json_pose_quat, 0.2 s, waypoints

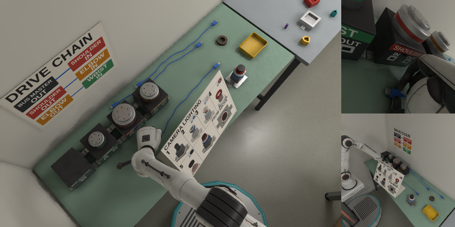R 584 -124 -1, -9 -8 -99, 68 -74 0, 4, tips 25 47 153, 26 83 155, 9 61 96, -14 57 85, -30 57 77. Base. Camera 325 50 1245, 20 -27 -94, -82 -57 -1
{"arm": {"position": [0.584, -0.124, -0.001], "rotation": [0.020, 0.930, 0.362, -0.057], "gripper": 0.004, "thumb": [0.025, 0.047, 0.153], "index": [0.026, 0.083, 0.155], "middle": [0.009, 0.061, 0.096], "ring": [-0.014, 0.057, 0.085], "little": [-0.030, 0.057, 0.077]}, "base": [0.000, 0.000, 0.000]}

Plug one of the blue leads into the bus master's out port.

{"arm": {"position": [0.584, -0.122, -0.001], "gripper": 0.000, "thumb": [0.026, 0.051, 0.153], "index": [0.027, 0.078, 0.154], "middle": [0.009, 0.061, 0.093], "ring": [-0.014, 0.058, 0.081], "little": [-0.030, 0.058, 0.075]}}
